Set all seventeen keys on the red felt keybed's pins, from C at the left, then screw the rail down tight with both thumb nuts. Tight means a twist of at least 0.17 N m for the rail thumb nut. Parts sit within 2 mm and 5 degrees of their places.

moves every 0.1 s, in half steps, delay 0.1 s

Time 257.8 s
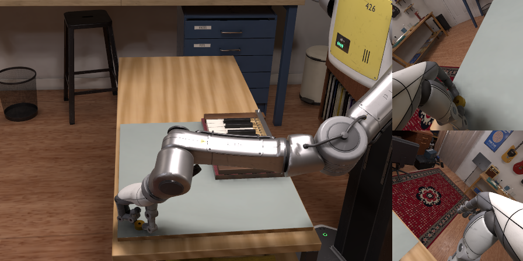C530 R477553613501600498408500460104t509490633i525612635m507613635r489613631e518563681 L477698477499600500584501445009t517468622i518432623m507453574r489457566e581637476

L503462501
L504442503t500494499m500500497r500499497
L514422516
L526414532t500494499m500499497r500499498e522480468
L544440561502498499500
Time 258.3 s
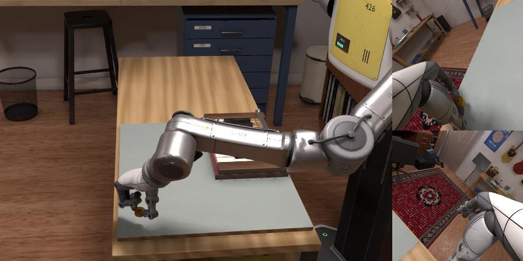C530 R477553613501600498408500460104t509490633i525612635m507613635r489613631e518563681 L477686478499600499584501445009t517468622i518432624m507453570r489456562e583634471

L559472589502498499500
L568492603502498499500r500498499
L569498607502498499500
L568500607502498499500
L568500607502498499500
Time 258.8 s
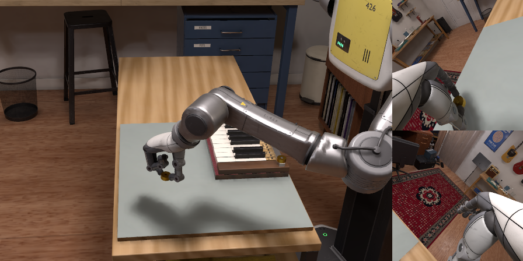C530 R477553613501600498408500460104t509490633i525612635m507613635r489613631e518563682 L492678501498600499585501447010t517468622i518432624m507452568r489453560e595640465

L568500609502498499500
L570500608501498497500
L569500607501498497500
L568498607502498499500
L569500605502498499500
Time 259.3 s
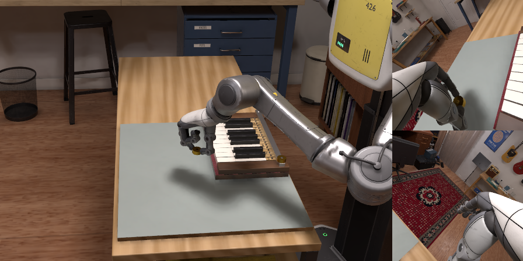C530 R477553613501600498408500460104t509490633i525612635m507613635r489613631e518563681 L511678530498600500586501449010t517468622i518432624m507452568r489453560e600651469

L569500605501498497500
L569498605499498498500t501494498i501505498
L569498605500498500500
L569498605500498500500
L569500605499498498500
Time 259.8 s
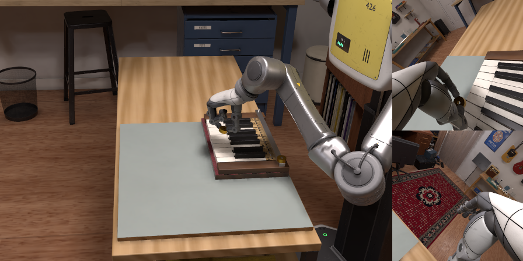C530 R477553613501600498408500460104t509490633i525612635m507613635r489613631e518563681 L529678559498600500588502452008t517467622i519434623m507452568r489453560e598662482

L566500604501498497500
L567500606502498499500
L569498605500496500500e462506571
L568500603e439474553
L560504591e450480554
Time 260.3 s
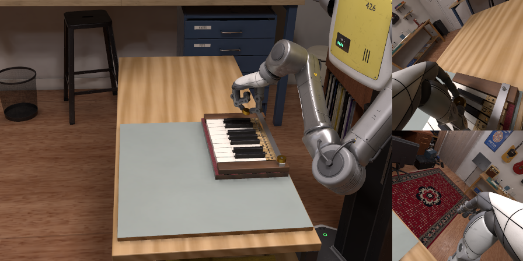C530 R477553613501600498408500460104t509490633i525612635m507613635r489613631e518563681 L547678588498600500589501455008t517467622i519434623m507452568r489453560e591669503

L550510574500498500500e478502561
L532520545
L516524519
L506516504501502497500i500504499
Lt501496499i500502500m500500501r500501501
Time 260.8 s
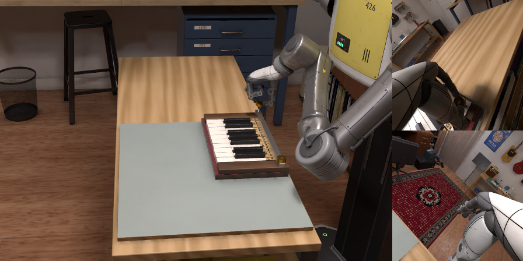C530 R477553614501600498408500460104t509490633i525612635m507613635r489613631e518563681 L557682605498600499590501456008t517467622i519434623m507452568r489453560e586669515

L501500497m500501503r500502503
Lm500501504r500502504
Lt501497499
L504498498
hold
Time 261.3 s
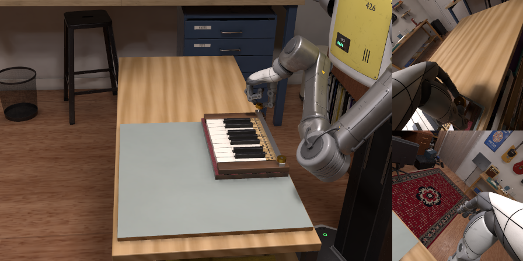C530 R477553614501600498408500460104t509490633i525612635m507613635r489613631e518563681 L557683605499600500589501455008t517467623i519433624m507453572r489455564e586669514

hold
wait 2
L500500496502500499500
L499502494504500498500m500500501r500500501
L500504496
L501504497
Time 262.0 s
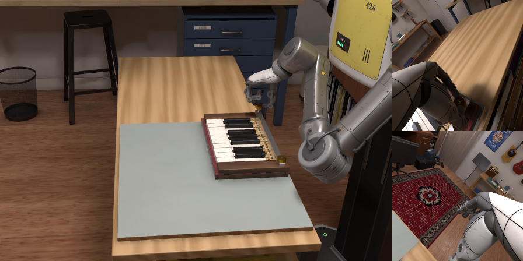C530 R477553613501600498408500460104t509490633i525612635m507613635r489613631e518563681 L557683604500600501589500455008t517467623i519433624m507453573r489455565e587669513

L502506499
L502506499
L504508500
L504510500
Lt501495499i500503499r500500499
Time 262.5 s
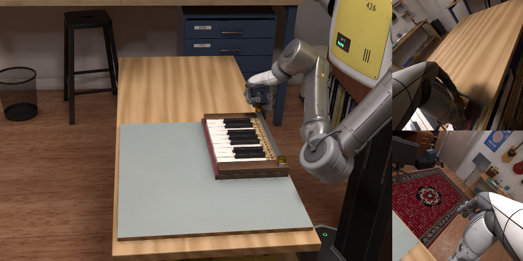C530 R477553613501600498408500460104t509490633i525612635m507613635r489613631e518563681 L557685604500600501589500455008t517467622i519433624m507453573r489455565e588670512

L502500499m500500499
Lr500500498
Lt501497499i500502499r500500499
L502500499500506500500t501495499i501503499
L502500499500546500500t501494498i501505498m500500499
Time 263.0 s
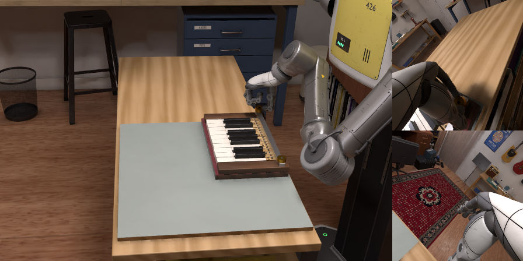C530 R477553613501600498408500460104t509490633i525612635m507613635r489613631e518563681 L557686604500600501589500455008t517467622i518433623m507453572r489455563e588670512

L501500497501588502500t501492498i501506498m500499498r500499498
L501500497503606501500t501491497i501507497m500499497
L503498496504610500500t501490497i501509496r500499498
L503498496504610500500t501489497i502511496m500500498
L503498496504610500500t501488497i502513495r500499499
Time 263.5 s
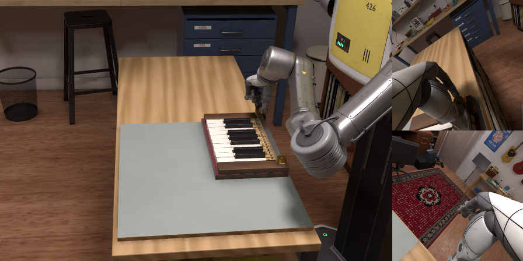C530 R477553613501600498408500460104t509490633i525612635m507613635r489613631e518563681 L556686603500600501525501403008t517466622i518433623m507452569r489454561e577652496

L501498497502610499500t501487496i502514494e425380519
L500500496502608499500t501487496
L503498496502610499500t501488496
L503498496502612499500t501488496
L503498496502610499500t501488495i503515493
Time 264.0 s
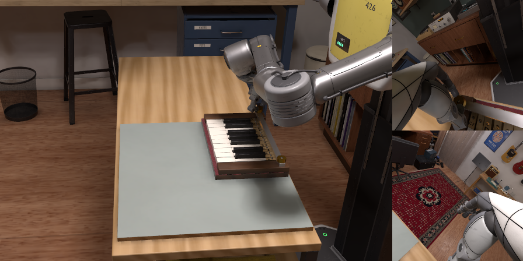C530 R477553614501600498408500460104t509490633i525612635m507613635r489613631e518563681 L554686603500600502430502429007t517465622i518432624m507452568r489453561e559624503

L505500496500610500500t501488495
L505500496498612501500t501488495
L505498496498602501500t501488495e482468599
L502498495498564501500t501487496
Lt501487495e496484524
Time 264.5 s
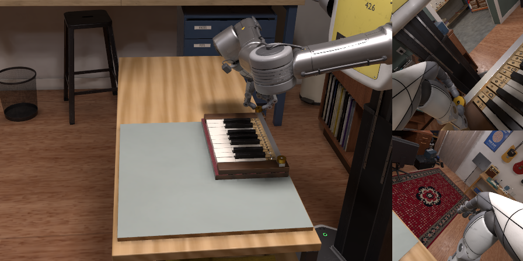C530 R477553614501600498408500460104t509490633i525612635m507613635r489613631e518562681 L553686605503600502402502518008t517466622i519433623m507452568r489453561e552618529

Lt501486495
Lt501486495i502513494
L502500495t501489497i502510496
L503500496499500503500t500496499i501504499e497490504
L503500496497494504500t500501500i500499500e495482504
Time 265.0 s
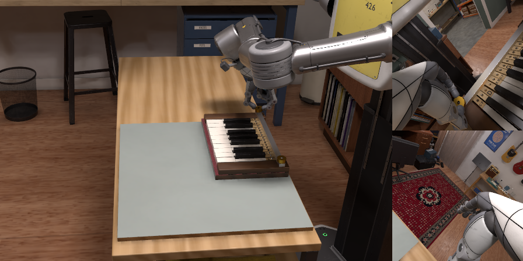C530 R477553614501600498408500460104t509490633i525612635m507613635r489613631e518562681 L554686605503600502403502523008t517467623i519434623m507452568r489453561e551616532

L503500496497454504500
L503500496498412501500t500501500i500499500e507508424
L503500496502392499500t500502500i500499500
L501498497503388501500t500504500i500496500
L502498499503388501500t499506500i499492500m500501503r500501503e524502396
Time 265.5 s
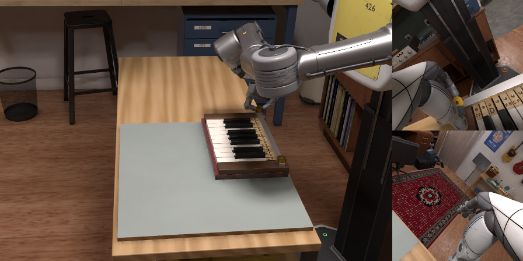C530 R477553613501600498408500460104t509490633i525612635m507613635r489613631e518563681 L554686603500600500408500461011t516468623i518431624m507452568r489453561e552615520

L502498499503388501500t499506499i498492499m500500506r500501505
L503498501503390501500i499494500m500500506r500501506e534514411
L505496502504392500500t500501500i500498500m500500507r500501506e550566422
L507496501506392499500i500501500m500501506r500502505
L509498500505390502500t500499500i500501500m500501505r500502504e573640468
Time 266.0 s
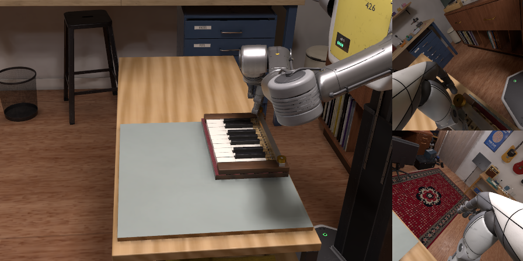C530 R477553614501600498408500460104t509490633i525612635m507613635r489613631e518563681 L555686602499600498476498403021t516475622i517422623m507452575r489455567e560620497

L507498501504388503500t500497500i500504500e576648502
L504496505504388503500t500497499i500502499
L503496505502388504500t500499500i500501500
L504496503502392504500t500497500i500502500
L504498500502430504500t501496500i501506501
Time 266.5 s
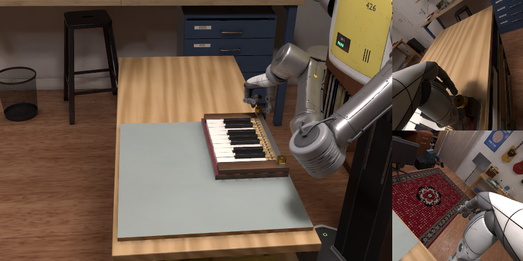C530 R477553614501600498408500460104t509490633i525612635m507613635r489613631e518563681 L557686604500600500577500437017t516472622i517425623m507453580r489457571e577655501

L504500500499472503500t501495500i501504500
L502500499t501495500i501505500
L502500499501504502500t501495500i501505500
L503500501501542502500t500497499i500504499
L503500501500584500500t501492497i501508496m500500497r500500497
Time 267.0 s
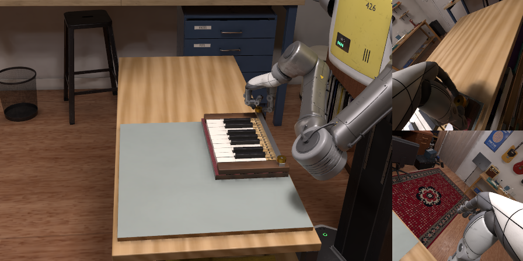C530 R477553613501600498408500460104t509490633i525612635m507613635r489613631e518563681 L557686604499600500589501454009t517468622i518431624m507453580r489457571e581663508

L502500499500606500500t501487495i502513493e450394417
L504498498502610499500t501487496i502513494m500500496r500500497
L504496498503610496500t501487497m500500497r500500497
L504496498503610496500t500488497m500500497r500500497e425340500
L503496496503606496500t500489497m500500497r500500497e432356534
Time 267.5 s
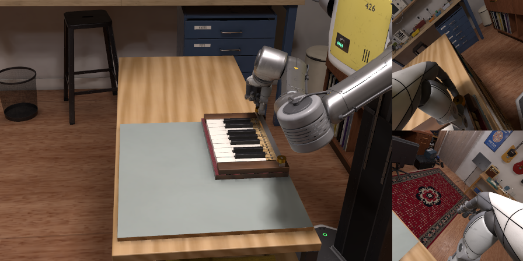C530 R477553613501600498408500460104t509490633i525612635m507613635r489613631e518563681 L555687603498600499505499400007t517465621i518431623m507453575r489457567e567634493

L503498496503600496500t500489497m500500497r500499497
L503498496501602497500t500489497m500500497r500499497
L505496496501608497500t500490497m500500497r500499497
L505496497501610497500t500490497m500500497
L505498497499610498500t500490496i503515494m500499497r500499498
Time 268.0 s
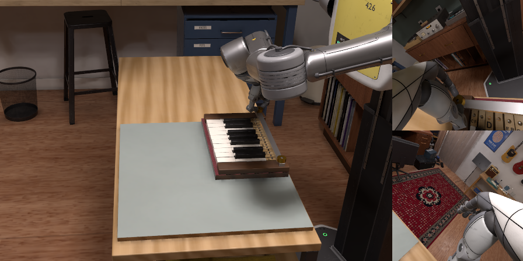C530 R477553614501600498408500460104t509490633i525612635m507613635r489613631e518563681 L554687604499600501420500441007t517465622i518430623m507453571r489455562e554612509

L505498496499610498500t500490496
L505498496497608499500t500489496m500499499r500498499e489490604
L504498494497576499500t500488496i502513495m500499499
L502500495498532501500t500488496
Lt501487495i502511495
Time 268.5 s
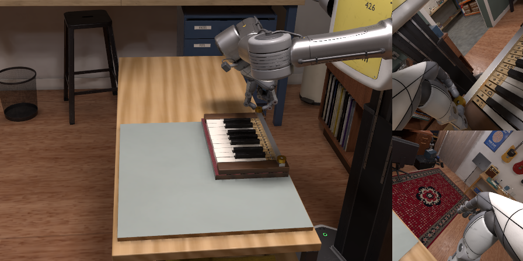C530 R477553614501600498408500460104t509490633i525612635m507613635r489613631e518562681 L554686605502600501403502522008t517467622i518433623m507452568r489453560e550612533

L501500493498500501500t500487495
Lt501487495
L500500496t501488496i502509496
Lt500495498i501504498
L502498495501496502500t500501500i499500500
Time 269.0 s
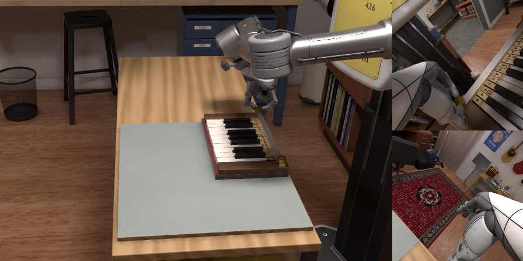C530 R477553614501600498408500460104t509490633i525612635m507613635r489613631e518563681 L554686605502600500403502524008t517467622i519433623m507451568r489453560e550612534

L502496495501466502500
L500498496501422502500t500501500i500499500e504506432
L501500497500396500500t500501500i500499500
L502498499500388500500t500503500i500497500
L503498501503386501500t499506500i499494500m500501502r500501502e521500398
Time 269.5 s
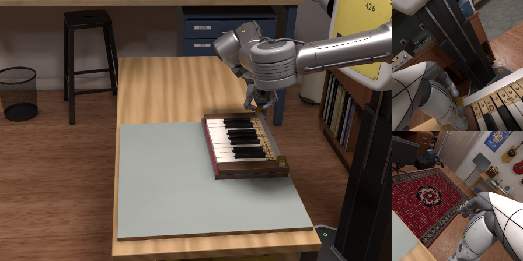C530 R477553613501600498408500460104t509490633i525612635m507613635r489613631e518563681 L554686603500600500406500467011t517468622i518431623m507451567r489453560e551612522

L500498500503386501500i499492500m500501506r500502505
L500498500503392501500i498493501r500501506
L504498500504400500500i500498501m500500507r500501506e538542421
L509496500505400502500t500501500m500500506r500501505e562618425
L507496501505394502500i500502500m500500506r500502504e578656449
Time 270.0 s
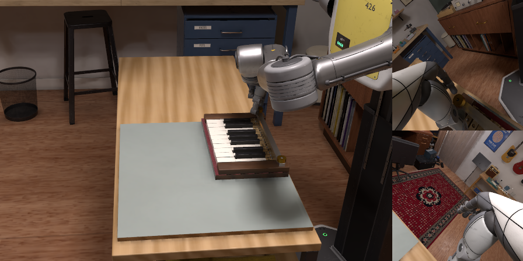C530 R477553614501600498408500460104t509490633i525612635m507613635r489613631e518563681 L555686602500600498476498403020t516474622i517423624m507452575r489455567e557613499

L504496500505388502500t500497500i500503500r500501503
L505496502504388503500t500498500i500502500
L504496505502388504500t501495499i501505499m500500499r500500499
L503496505502388504500t500498500i500502500m500500501r500500501
L504496503502410504500t501495500i501505500
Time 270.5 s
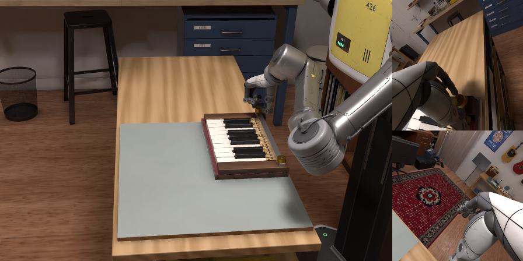C530 R477553613501600498408500460104t509490633i525612635m507613635r489613631e518563681 L557686603500600499571499430015t516471622i518427623m507452579r489456570e576652498

L503500501500452504500i500504501r500500501
Lt501496500i501505500
Lt500499500i500501500
L504500500500520500500t500494498i501506497m500500498r500500498
L503500501500564500500t501489497i502511495m500500496r500500497
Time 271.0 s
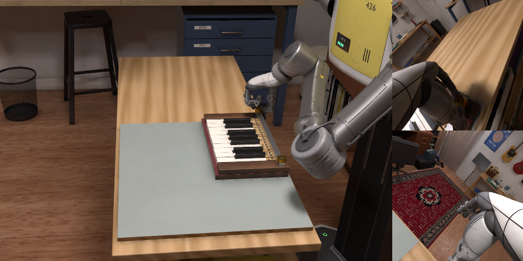C530 R477553613501600498408500460104t509490633i525612635m507613635r489613631e518563681 L557687604499600499588501453010t517468622i518430624m507453580r489457571e581663509

L502500499502598499500t501487496i502513494r500500497e459408416
L503498496502610499500t501487497i502513495m500500497r500500497
L503498496504610498500t501488497m500500497r500500497
L504498498503610496500t500489497m500500497r500500497
L503498496503608496500t500489497m500500497r500500497e427340519
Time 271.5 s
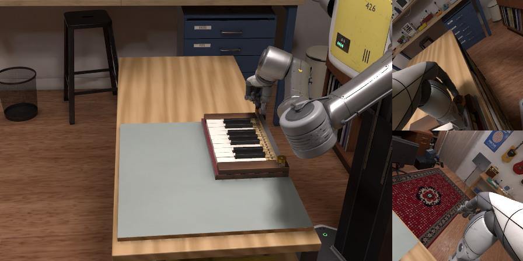C530 R477553613501600498408500460104t509490633i525612635m507613635r489613631e518563681 L556687603498600499516499401007t517465621i518431623m507452575r489456566e569638493

L501498497503602496500t500489497m500500497r500499497
L501498497501600497500t500490497m500500497r500499497e457428564
L501498497501604497500t500490497m500500497r500499497
L503498496501608497500t500490497i503514494m500500497r500499498
L504498498501612497500t500490497i503515493m500499497
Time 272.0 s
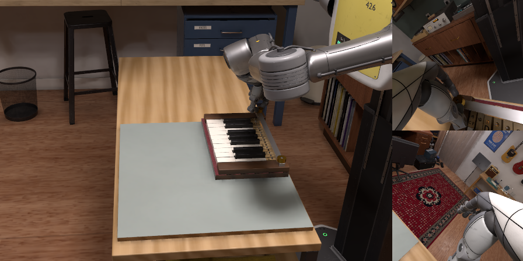C530 R477553614501600498408500460104t509490633i525612635m507613635r489613631e518562681 L554687603499600501427500432006t517464621i518431624m507452570r489455562e554611506

L504498498499612498500t500490497r500498499e482502608
L503498496497610499500t500490497
L503498496497594499500t500490497i502514494
L503498496497554499500t500490497e497492554
Lt500489497i502512495
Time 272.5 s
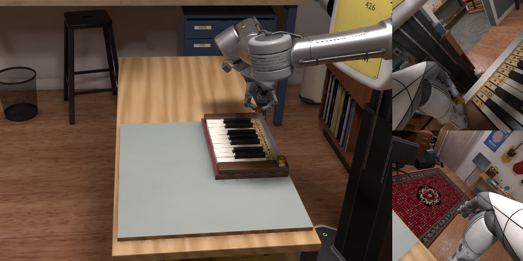C530 R477553614501600498408500460104t509490633i525612635m507613635r489613631e518562681 L553686605501600501402501520007t517465622i518432623m507451568r489453560e550612532

Lt500492497i502509496
Lt500491497i502510496
Lt500494498i501507497
L503498496t500498500i500502500
L503498496501486502500t500501500i500499500
